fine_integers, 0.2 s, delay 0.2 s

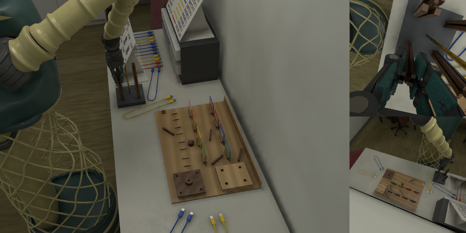R 447 112 996, 0 -1 -100, 100 -9 0, 17. Base. Camera 367 -1327 2068, 17 70 -70, 96 -29 -5
44667,11204,99643,23165,21166,-132,1698,0,0,0

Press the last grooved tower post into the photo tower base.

44605,11187,98347,23200,21189,-54,6,7,1,1
